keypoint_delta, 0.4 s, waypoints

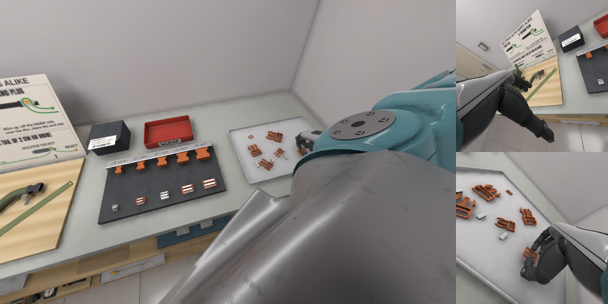R 297 513 407, 0 100 0, -30 0 95, 10, tips 17 29 106, 18 62 108, 7 44 69. L -452 303 20, 0 100 0, 75 0 -66, 96, tips 15 12 123, 21 -106 124, 4 -106 125. Base. Head -49 52. Camera 530, 0 78 62, 100 0 0

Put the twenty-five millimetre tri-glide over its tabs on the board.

R450470500499500504501500496t500501499i500498499m500500499 L500500500 E501500
